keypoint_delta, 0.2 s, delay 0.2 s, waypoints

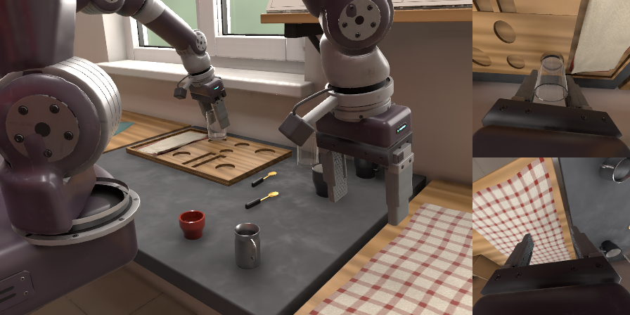R 151 228 458, 16 98 13, -64 0 77, 75. L -63 292 1102, 24 95 20, -64 0 77, 53. Base. Camera 1161, -1 34 94, 100 4 0

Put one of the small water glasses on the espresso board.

R501501499499500501499499501 L501500500503499496497500503 B500499499
